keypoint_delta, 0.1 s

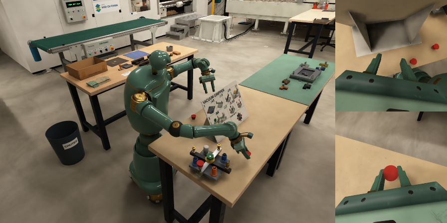R 421 894 886, 57 81 -14, -23 0 -97, 34. L 286 757 1423, 19 82 -53, -94 0 -34, 52. Base. Camera 953, -2 55 84, 100 5 0

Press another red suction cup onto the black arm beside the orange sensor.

R500500500498500491502500511 L500500500 B500500500
